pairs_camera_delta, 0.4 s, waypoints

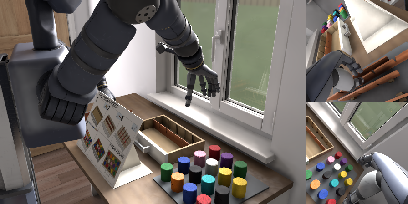R 147 -14 939, 1 93 38, 63 -30 71, 96, tips 15 -12 123, 21 106 124, 4 106 125, -13 107 122, -28 104 102. L -264 60 1627, 2 93 38, -59 -30 75, 8, tips 15 -35 125, 23 -58 126, 7 -58 125, -10 -40 66, -22 -39 59. Camera 753, -2 -93 -38

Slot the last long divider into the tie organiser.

R: position x=+0 y=+0 z=+0 | L: position x=+0 y=+26 z=+12 grip=-1 thumb thumb_x=+0 thumb_y=+0 thumb_z=+0 index index_x=+0 index_y=+0 index_z=+0 middle middle_x=+0 middle_y=+0 middle_z=+0 little little_x=+0 little_y=+0 little_z=+0
